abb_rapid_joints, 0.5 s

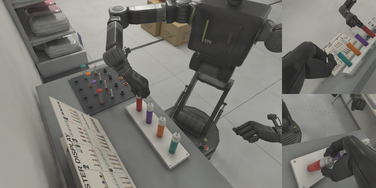R joints 87 51 -92 92 122 -71 -75, 440 -187 136, 0 1 -100, -31 95 0, 23, tips 15 26 124, 24 64 126, 6 65 126, -10 40 64, -21 40 58. L joints 10 82 -47 111 28 38 20, 388 249 117, 55 -57 -61, -25 58 -77, 0, tips 35 -65 102, 21 -42 64, 6 -40 64, -10 -38 59, -22 -37 55. Torso joints 275. Base. Camera 916 159 741, -57 -40 -72, -59 80 2
T_ROB_R: MoveAbsJ [87.1,51.0,-91.7,91.7,122.1,-71.2,-75.1], vmax, fine, tool0;
T_ROB_R: g_MoveTo 23.3;
T_ROB_R: Set_thumb [15.3,26.4,124.5];
T_ROB_R: Set_index [24.2,64.4,125.9];
T_ROB_R: Set_middle [6.5,65.0,125.6];
T_ROB_R: Set_ring [-9.9,40.1,64.2];
T_ROB_R: Set_little [-21.1,39.6,57.8];
T_ROB_L: MoveAbsJ [9.7,82.3,-46.7,110.8,28.0,38.2,19.8], vmax, fine, tool0;
T_ROB_L: g_MoveTo 0.0;
T_ROB_L: Set_thumb [34.8,-65.1,102.2];
T_ROB_L: Set_index [20.7,-42.2,63.7];
T_ROB_L: Set_middle [5.8,-39.8,64.2];
T_ROB_L: Set_ring [-9.9,-37.7,58.8];
T_ROB_L: Set_little [-22.1,-37.4,54.9];
Set_torso [275.4];
Set_base [0.0,0.0,0.0];

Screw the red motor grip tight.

T_ROB_R: MoveAbsJ [88.6,57.9,-95.1,102.2,113.1,-54.6,-48.6], vmax, fine, tool0;
T_ROB_R: g_MoveTo 7.6;
T_ROB_R: Set_thumb [16.9,42.8,120.2];
T_ROB_R: Set_index [22.4,53.3,123.0];
T_ROB_R: Set_middle [5.5,57.0,122.6];
T_ROB_R: Set_ring [-9.8,40.0,58.6];
T_ROB_R: Set_little [-21.0,40.6,53.7];
T_ROB_L: MoveAbsJ [9.7,82.0,-46.8,110.5,27.7,38.2,19.9], vmax, fine, tool0;
T_ROB_L: Set_thumb [34.7,-64.9,101.4];
T_ROB_L: Set_middle [5.8,-39.8,64.1];
T_ROB_L: Set_ring [-10.0,-37.7,58.7];
T_ROB_L: Set_little [-21.7,-37.1,54.9];
Set_torso [277.4];
Set_base [-0.1,-0.1,0.0];
